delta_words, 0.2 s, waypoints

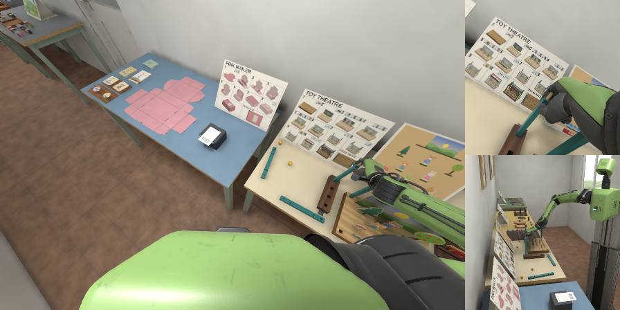R 519 607 274, 7 97 22, 56 -22 80, 15, tips 19 60 115, 22 82 126, 4 98 125, -9 33 67. Base. Camera 1586, 0 86 51, 100 0 0

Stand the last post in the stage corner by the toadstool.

R up 14 tipaway 0 close 15t504515489i499486499m500501500r500500500 B500500500
